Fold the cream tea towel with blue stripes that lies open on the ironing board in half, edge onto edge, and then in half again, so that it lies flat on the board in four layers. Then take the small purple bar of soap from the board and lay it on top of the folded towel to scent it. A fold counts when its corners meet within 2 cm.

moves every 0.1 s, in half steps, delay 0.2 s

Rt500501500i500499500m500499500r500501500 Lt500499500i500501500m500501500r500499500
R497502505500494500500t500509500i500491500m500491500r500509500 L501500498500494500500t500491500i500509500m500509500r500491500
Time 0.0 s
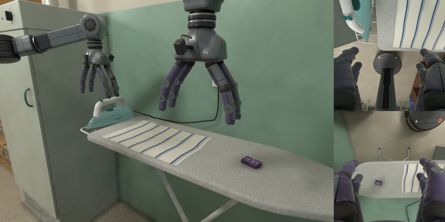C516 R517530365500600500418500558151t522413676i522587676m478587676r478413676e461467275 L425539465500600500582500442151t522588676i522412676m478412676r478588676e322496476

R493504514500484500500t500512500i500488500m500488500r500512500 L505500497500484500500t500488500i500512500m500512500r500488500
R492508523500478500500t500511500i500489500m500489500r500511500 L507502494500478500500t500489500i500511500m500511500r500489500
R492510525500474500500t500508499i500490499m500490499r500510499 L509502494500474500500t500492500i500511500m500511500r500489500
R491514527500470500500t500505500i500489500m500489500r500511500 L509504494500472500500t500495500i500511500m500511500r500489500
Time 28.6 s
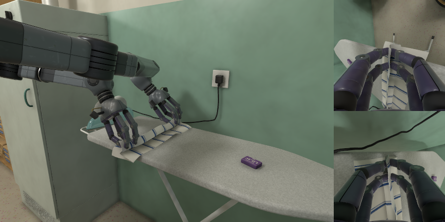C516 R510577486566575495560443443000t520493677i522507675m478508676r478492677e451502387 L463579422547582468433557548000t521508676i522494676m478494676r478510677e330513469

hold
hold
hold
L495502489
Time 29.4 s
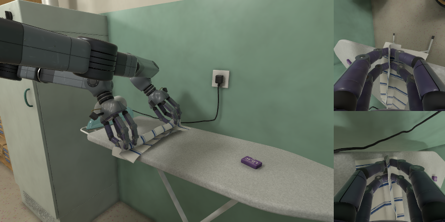C516 R510577487566575495560444443000t520493677i522507675m478508676r478492677e451502388 L463580422547582468433557548000t521508676i522494676m478494676r478510677e330514469

R487508512508498506500t502490498i500511500m500509499r500491499 L482500496502502508500t501511500i500488500m500488500r500508499
R481506515512496513500t503499498i500504501m500502500r500498499 L478500502508502514500t502504500i500493500m500493500r500502499
R476506519515494519500t502491499i500513501m500510501r500490500 L473498507512502520500t502512500i500485500m500485500r500510499
R468504521516494521500t501495500i500507501m500506500r500494500 L469496517514500521500t501504500i500493500m500493500r500505500
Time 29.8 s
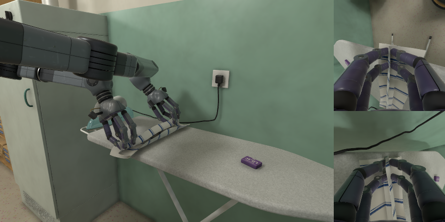C516 R508577488563577497562447442003t521488676i522510675m478511675r478489675e451502388 L460580423544584469431554549003t521513676i522490675m478490675r478512676e329513470

R465494524516496521500t500487500i500513500m500514500r500487500e512514484 L465492524516500521500t500511500i500488500m500488500r500512500
R461486525513496519500t500497500i500503500m500504500r500496500e509510487 L462486527513500519500t499503500i500496500m500496500r500505500
R463478524510496516500t500491500i500510500m500511500r500490500 L463476524511500518500t499509500i500490500m500491500r500510500
R470466520509496512500t500496500i500505500m500504500r500495500 L470464520510500514500t500504500i500496500m500496500r500505500
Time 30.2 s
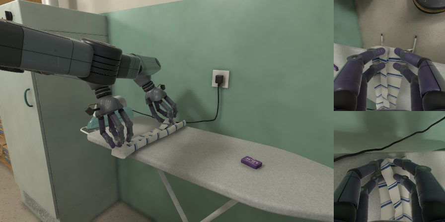C516 R501577494551586508571463440024t522478676i522521676m478522676r478479676e454504384 L453579427531593478425538554025t523522676i522478676m478478676r478521676e332506471

R481450513510496514500t500491500i500510500m500509500r500491500 L480448512510500514500t500508500i500492500m500492500r500508500
R491442506510498514500i500506500 L489442505508500514500
R496462501 L498460501505500509500
R500488500r500498500 L500488500503500503500
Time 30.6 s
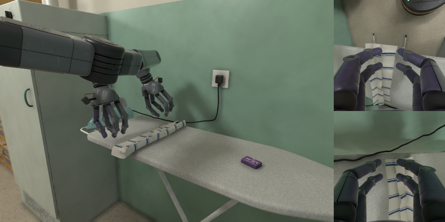C516 R495568498542589516576475440039t522471676i522529676m478529676r478471676e456503382 L447570431521597485421526556040t522530676i522471676m478471676r478529676e332498472

hold
hold
hold
hold
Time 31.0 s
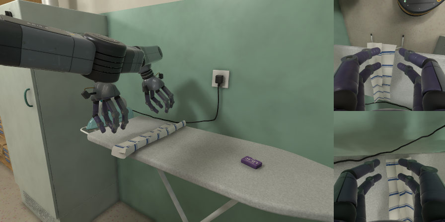C516 R495565498540590517576478439044t522468676i522532676m478532676r478468676e457501381 L447567432519597487421523556045t522532676i522468676m478468676r478532676e334494472

L501498498
R499500498
L500500500
hold
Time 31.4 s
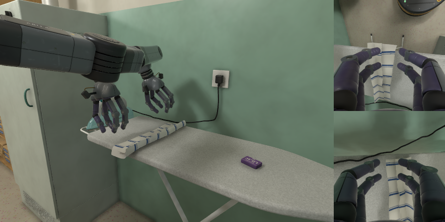C516 R495565498540590517576478439044t522468676i522532676m478532676r478468676e457501381 L447567431518597487421522557045t522532676i522468676m478468676r478532676e334494472

hold
R503500495499500502500 L505500497501500502500
R521504471499500513500 L532504487504502507500
R541510445498500523500 L561510479510502514500
R557516429496500530500 L581512472513502517500
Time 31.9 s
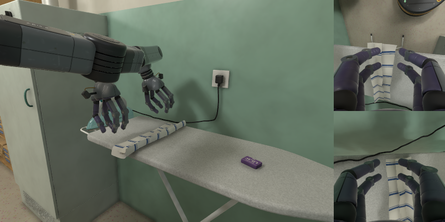C516 R495565498539590517576478439044t522468676i522532676m478532676r478468676e457501381 L447567431518598487421522557045t522532676i522468676m478468676r478532676e335494472

R559520426496500530500 L585512469515502517500
R552516432495500528500 L576512473514500515500
R541514443497500526500 L563512479511500511500
R522528467498500515500 L536526488508500506500
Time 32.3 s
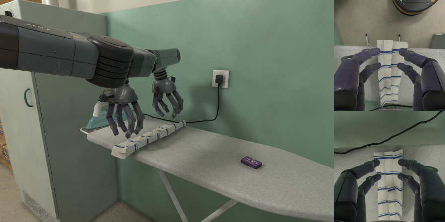C516 R505569484521597514579492440045t522468676i522532676m478532676r478468676e463503372 L463570426506600495420508559045t522532676i522468676m478468676r478532676e356493457

R507542488i500499500m500499500r500501500 L512542497t500499500
R498542501t500504499i500494498m500493498r500506498 L501544502t500496499i500506499m500505499r500495499
R499536502t500503500i500496500m500496500r500503500 L499534504t500496500i500503500m500503500r500497500
R498524501t500505499i500492498m500492498r500507498 L498524501t500494499i500508499m500507499r500493499
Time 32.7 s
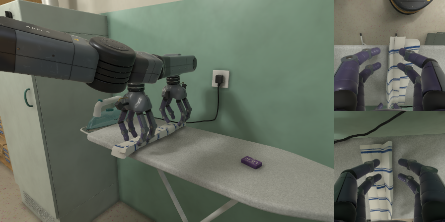C516 R510574476509599513580500440045t522468676i522532676m478532676r478468676e464505370 L471574423499600500420499559045t522532676i522468676m478468676r478532676e368495442

R499512498t500514496i500480494m500480494r500520494 L499512498t500485496i500520494m500520494r500480494
R500504500t500503499i500496499m500496499r500504499 L499504498t500497499i500504499m500504499r500496499
Rt500509498i500488497m500487497r500512497 Lt500504502i500495502m500496502r500504502
Rt500493503i500512504m500512504r500489504 Lt500508503
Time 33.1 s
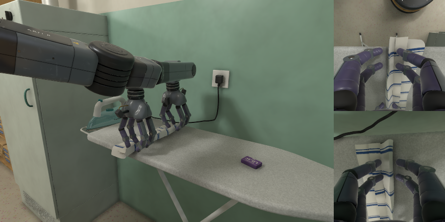C516 R510581476510599513580500440028t522475674i522522674m478522674r478477674e463507370 L471581424500600500420499559028t522524675i522477674m478476674r478524674e368497441

R498498501t500498502i500506503m500506503r500494503 Lt500503501i500496502m500496502r500504502
L500500500t500494498i500509498m500508498r500492498
Lt500497500i500503500m500503500r500497500
Rr500500501 Lt500492498i500511497m500510497r500490497
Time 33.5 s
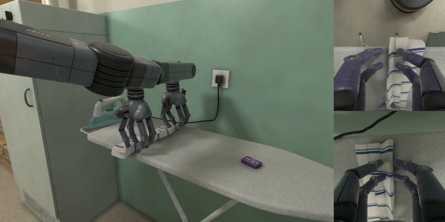C516 R510581476510599513580500440027t522476675i522522675m478522675r478478674e463507370 L471581424500600500420500559034t522527676i522473676m478474676r478526676e368497441

R500500500t500503500i500497500m500496500r500503500 Lt500499501i500501501m500500501r500500501
Rt500504500i500496500r500504500 Lt500498499i500504499m500504499r500496499
Rt500501500i500499500m500499500r500501500 Lt500489496i500516494m500516494r500484494
Rt500506498i500490497m500490497r500510497 Lt500498499i500504499m500503499r500497499
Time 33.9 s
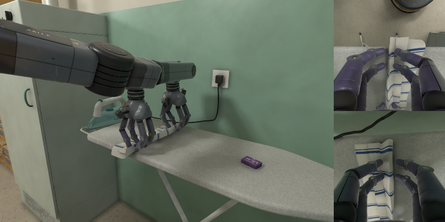C516 R510581476510599513580500440027t522477675i522523676m478523676r478476676e463507370 L471581424500600500420500559019t522520675i522482674m478482674r478519674e368497441

R500500500t500501500i500499500m500499500r500502500 Lt500491497i500514495m500513495r500487495
Rt500507498i500490497m500489497r500510497 Lt500506504i500489505m500490505r500510505
Rt500500502i500501502m500500502r500499502 Lt500502503i500494504m500495504r500504504
R498500501t500502501i500499501m500499501r500501501 L500502500t500506503i500493504m500492504r500507504
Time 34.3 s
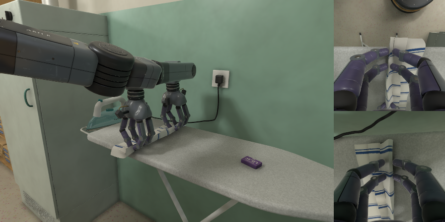C516 R510581476510599513580500440015t522482674i522517674m478516674r478483674e463507370 L471581424500600500420500559006t522515673i522490672m478489672r478511672e368497441

Rt500501500i500498500m500498500r500502500 Lt500493497i500512496m500510496r500490496
R500502500t500512495i500482493m500482493r500518493 L500502500t500497500i500503500m500502500r500497500
R500502500t500504501i500496501m500496501r500504501 Lt500496501i500504501m500503501r500497501
Rm500499502 L498502501t500499502i500500503m500499503r500501503
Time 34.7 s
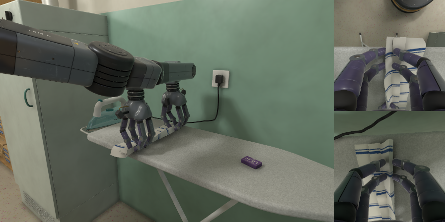C516 R510581476510599513580500440013t522484675i522516675m478515675r478484675e463507370 L471582424500600500420500559012t522517675i522486675m478485675r478515675e368498441

Rt500502500i500496499m500495498r500505498 Lt500496501i500503501m500502501r500497501
Rt500516492i500477488m500476488r500524488 Lt500495500i500506500m500505500r500495500
Rt500526485i500463477m500463477r500537477 Lt500495500i500506500m500505500r500494500
Rt500502500i500497499m500496499r500504499 Lt500493499i500507499m500505500r500495500
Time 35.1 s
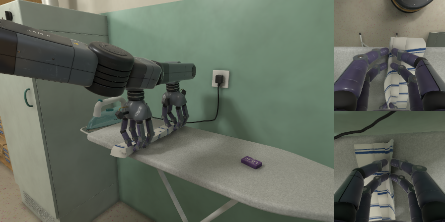C516 R510581476510599513580500440003t523488676i522510675m478509675r478489676e463507370 L471582424500600500420500559002t522512676i522491676m478488676r478512676e368498441

Rt500512495i500482492m500482491r500519491 Lt500497498i500503498m500506499r500493499
Rt500522488i500469482m500468481r500532481 Lt500497498m500508499r500492499
Rt500526485i500463476m500463476r500538476 Lt500493497i500508496m500507497r500493497
Lt500483492i500524488m500523488r500477488
Ri500464477 Lt500473486i500538478m500537477r500464477
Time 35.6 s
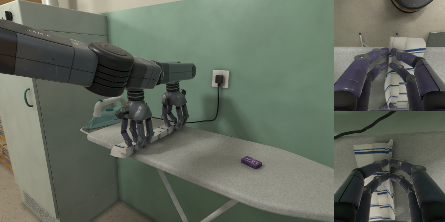C516 R510581476510599513580500440000t523490675i522508674m478508675r478490675e463507370 L471582424500600500420500559002t522511677i522491677m478489678r478509678e368498441

Rr500537477 Lt500468482i500545471m500543471r500457470
Lr500457471
hold
hold
hold
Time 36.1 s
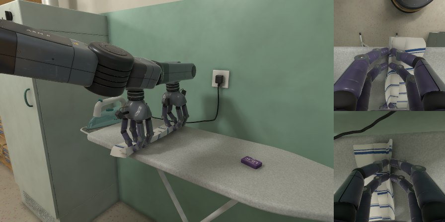C516 R510581476510599513580500440000t523490675i522508674m478508674r478490675e463507370 L471582424500600500420500559000t522510677i522491677m478490677r478509677e368498441

hold
hold
R498502501
hold
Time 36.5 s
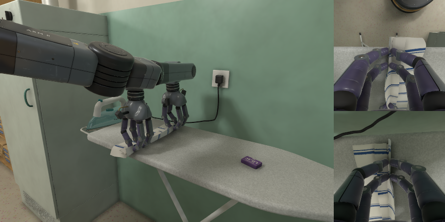C516 R510581476510599513580500440000t523491675i522508674m478508674r478490675e463507370 L471582424500600500420500559000t522510677i522491677m478490677r478509677e368498441

R500500500
hold
R499496502 L499498502
R495482503 L495482505
R489464507 L489462507
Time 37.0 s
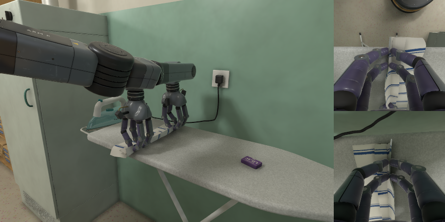C516 R510581476510599513580500440000t523491674i522508674m478508674r478490674e463507370 L471582424500600500420500559000t522510677i522491677m478490677r478509677e368498441

R486448510 L486446510
R484440510 L486438510
R484434510 L487434512
R487432512501498498500 L488430509498500499500
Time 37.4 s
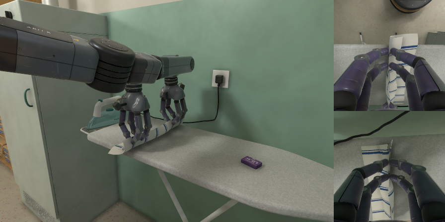C516 R508573478510599513580500440000t523491675i522508674m478508674r478490675e464505370 L469573426500600500419500559000t522510677i522491677m478490677r478509677e366494445

R491430511501498496500 L492428508498498499500
R496426507501498496500 L499428504498498499500
R508430498501498496500 L514430496498498499500
R523440485501498496500 L525438485498498499500
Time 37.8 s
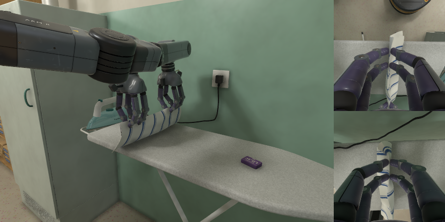C516 R505558481512598514581498441000t523491674i522508674m478508674r478490674e465500370 L467558428501600499419502559000t522510677i522492677m478490677r478509677e363487450

R535458476501500496500 L538460473
R544476470499500496500 L544478470499500498500
R544490470 L542490470499500496500
R534496474 L534496474
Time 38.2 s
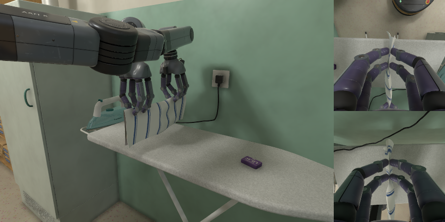C516 R510547478515598515581496442000t523491674i522509675m478508674r478490674e467495368 L472547425502600498419503558000t522510677i522491677m478490677r478509677e366482446

R519498485499500498500 L519498485
hold
hold
L499500502
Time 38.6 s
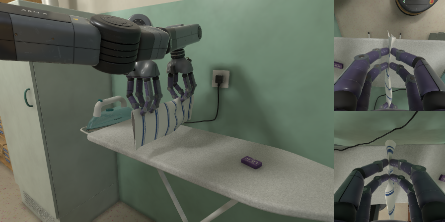C516 R517545473516598514581495442000t523491674i522508674m478508674r478491674e469494365 L480545419504600497419504558000t522510677i522491677m478490677r478508677e372482437

hold
hold
R500500500
hold
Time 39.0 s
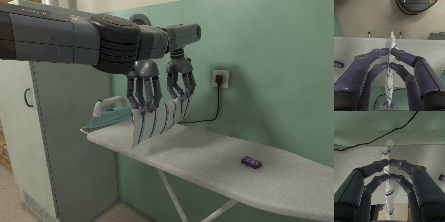C516 R517545473517598514581495442000t523491674i522509675m478508674r478491674e469494365 L479545420504600497419505558000t522510677i522491677m478490677r478509677e372482437

hold
L500498500
hold
L499500498
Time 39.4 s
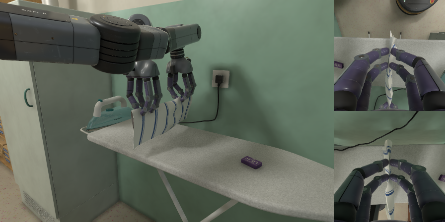C516 R517545473517598514581495442000t523491674i522509675m478508674r478491674e469494365 L479545420504600497419505558000t522510677i522491677m478490677r478508677e372482437

hold
hold
hold
hold
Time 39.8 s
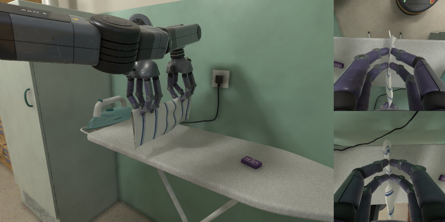C516 R517545473516598514581495442000t523491674i522509675m478508674r478491674e469494365 L480545419504600497419505558000t522510677i522491677m478490677r478509677e372482437

hold
hold
hold
hold
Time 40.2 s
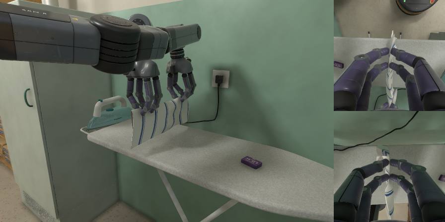C516 R517545473517598514581495442000t523491674i522509675m478508674r478491674e469494365 L480545419504600497419505558000t522510677i522492677m478490677r478508677e372482437

hold
hold
hold
hold
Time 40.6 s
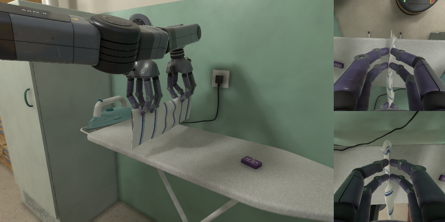C516 R517545473517598514581495442000t523491674i522509675m478508674r478491674e469494365 L480545419504600497419505558000t522510677i522491677m478490677r478508677e372482437

hold
hold
hold
hold
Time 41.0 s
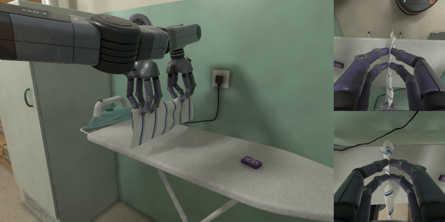C516 R517545473516598514581495442000t523491674i522509675m478508674r478491674e469494365 L480545419504600497419505558000t522510677i522491677m478490677r478508677e372482437

hold
hold
hold
hold
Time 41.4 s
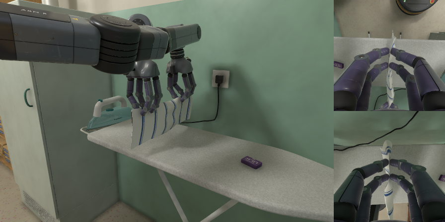C516 R517545473516598514581495442000t523491674i522509675m478508674r478491674e469494365 L480545419504600497419505558000t522510677i522491677m478490677r478508677e372482437

hold
hold
hold
hold
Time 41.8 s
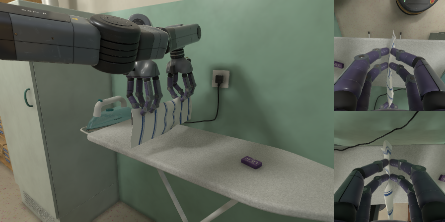C516 R517545473516598514581495442000t523491674i522508674m478508674r478491674e469494365 L480545419504600497419505558000t522510677i522491677m478490677r478508677e372482437

hold
hold
hold
R498502501 L498504501498500499500
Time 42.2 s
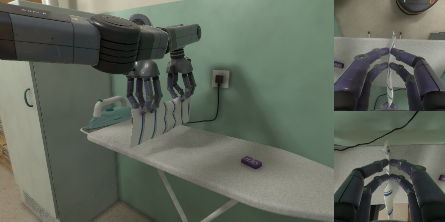C516 R517545473516598514581495442000t523491674i522508674m478508674r478491674e469494365 L480545419504600497419505558000t522510677i522491677m478490677r478508677e372482437

R491522505496502493500e495516505 L491522506494500493500
R483542513492502486500t499525486e491522511 L481540513491500488500
R469546523491502482500e490512517 L469546525488500485500
R460540529490502478500e486508525 L461542531487500481500
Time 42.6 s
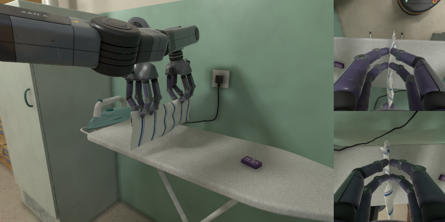C516 R517547473518597513581493441000t523491674i522508674m478508674r478491674e469495365 L479547419506600496419508558000t522510677i522491677m478490677r478508677e370483440

R451534534489502476500 L454536535484500479500
R445536536489502476500 L447536535484500479500
R448540537489502476500 L448542537484500479500
R450546536490504478500 L448546537485502481500
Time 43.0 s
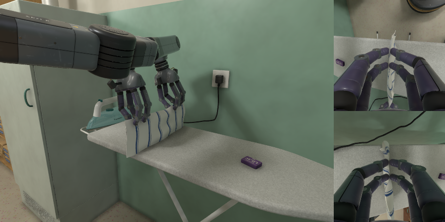C516 R508558479536593504577473442000t523491674i522508674m478508674r478491674e465497371 L470558426522596485421526556000t522510677i522491677m478490677r478508677e355491458

R450548536490504478500 L450550536485502481500
R451548534490502480500 L452550536485500481500
R453546531490500480500 L453550533485500483500
R455546531492502479500 L455548533488500485500
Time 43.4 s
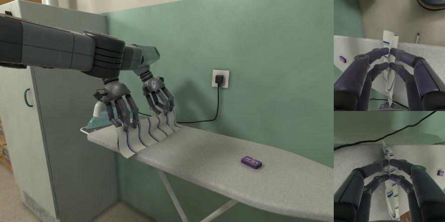C516 R497568487551586496569456443000t522491674i522508674m478508674r478491674e457499382 L460568434536590475427544552000t522510677i522491677m478490677r478508677e335502470

R456542530494502485500 L458544530490500486500
R458536530495500489500 L458538530491500490500
R462528527498500492500 L462530527494500493500
R466520522498500494500 L469520523497500497500
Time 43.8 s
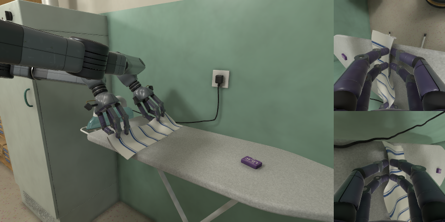C516 R488577493561578490562445444000t522491674i522508674m478508674r478491674e443502395 L450578440546583468433556548000t522510677i522491677m478490677r478508677e317512474

R482510511 L482510511
Ri500464477m500464478r500536478 L495504503i500544471m500542472r500458472
R501500502t500518491i500473485m500473485r500527485 L499502502t500477487i500534480m500532480r500468480
R497500505t500504498i500492496m500492496r500509496 L497500503t500490495i500515492m500515492r500487492
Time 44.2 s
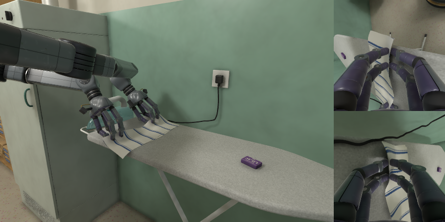C516 R482581497564576489560442445000t522491674i522508674m478508674r478491674e431503402 L445581444548581466434559547000t522510677i522491677m478490677r478508677e308516475

R488496509t500491501i500509501m500509501r500492501 L489498507t500508499i500492498m500493498r500509498
R481494513t500493501i500508501m500508501r500493501 L483494513t500501499i500497499m500498499r500504499
R477490515t500485502i500517502m500517502r500484502 L476490517t501511500i500487500m500488500r500513500
R474486517t500495501i500508501m500508501r500493501 L472486518t500505500i500493501m500493501r500507501
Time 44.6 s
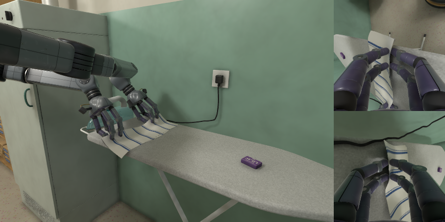C516 R481580499564576490560442445004t522487675i522511674m478511674r478489674e430503403 L443581445548581466434558547003t522512675i522490675m478489675r478511675e307516475

R472478520t500490500i500511500m500511500r500489500 L472478520t500512500i500487500m500487500r500513500
R470468520t500497500i500503500m500503500r500497500 L472470520t500503500i500496500m500496500r500504500
R479452516t500490500i500510500m500510500r500490500 L479452514t500510500i500489500m500490500r500510500
R489442507i500507500 L489442507t500509500i500491500m500491500r500509500
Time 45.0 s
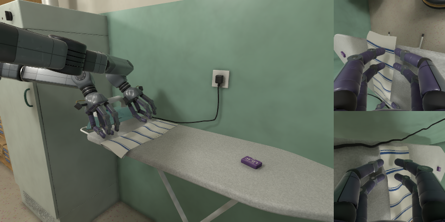C516 R476578502564576490560442445026t522478676i522523676m478523676r478478676e422500406 L438578449548581466434558547021t522520676i522480676m478480676r478520676e301514476

R498462501m500506500 L498460501t500508500
R501488498 Lr500504500
hold
R499500502
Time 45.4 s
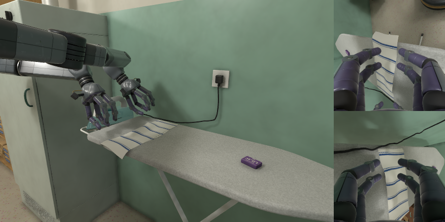C516 R473567504564576490560442445045t522468676i522531676m478532676r478468676e423496407 L435568451548581466434558547044t522532676i522469676m478469676r478531675e298510478

hold
hold
hold
hold
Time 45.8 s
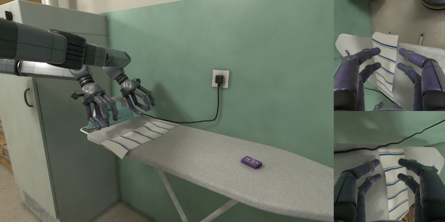C516 R473567504564576490560442445045t522468676i522532676m478532676r478468676e422496407 L435568451548581466434559547045t522532676i522468676m478468676r478532675e298510478

hold
R502500499
R501500498
hold
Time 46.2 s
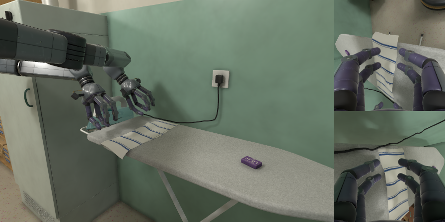C516 R473568504564576490560442445045t522468676i522532676m478532676r478468676e422496407 L435568451548581466434558547045t522532676i522468676m478468676r478532675e298510478

hold
hold
R497492490508504500500t500499500i500501500m500501500r500499500e544496480 L494486502t500501500i500498500m500499500r500502500e497486505
R492484479515508502500e579492464 L490472501502500501500
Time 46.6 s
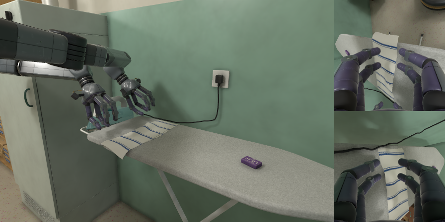C516 R473568504564576490560442445045t522468676i522532676m478532676r478468676e423496407 L435568451548581466434558547045t522532676i522468676m478468676r478532675e298510478

R494484471515510502500e577488456 L489466499503500503500
R491482465518512504500t500499500i500502500m500502500r500498500e571486456 L487464497503500505500t500502500i500498500m500498500r500502500
R487478460522514504500 L482454503503500505500i500499500
R486476454526518505500t500498500i500502500m500502500r500498500 L476448504504500507500t500502500i500498500m500498500r500502500
